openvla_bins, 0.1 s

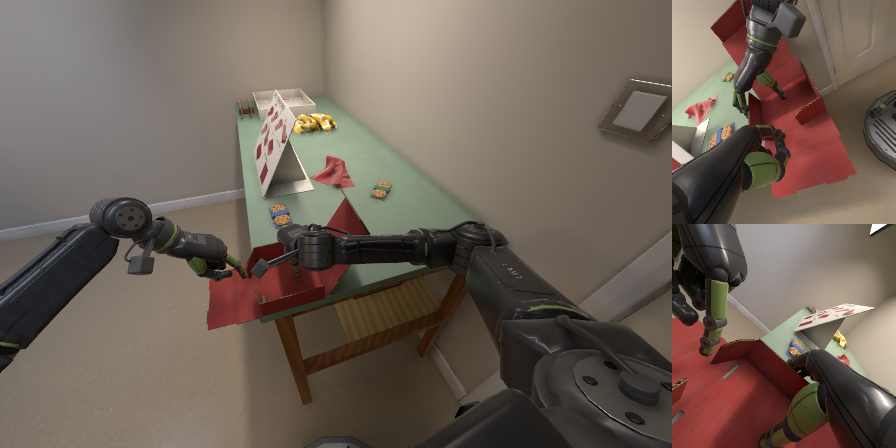R -121 84 635, -13 57 81, -46 -76 46, 93, tips 15 -7 124, 21 101 125, 4 101 125, -12 101 122, -28 101 104. L -279 128 552, -12 80 59, -85 23 -48, 0, tips 32 -78 94, 29 -110 122, 5 -40 64, -9 -37 58, -22 -37 55. Base. Camera 1371, 0 -75 -66

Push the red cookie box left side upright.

128 128 128 128 128 128 253 128 128 128 128 128 128 128 128 128 128 128 128 128 128 128 126 125 131 126 125 129 0 128 128 128 128 128 128 128 128 128 128 128 128 128 128 128 128 128 128
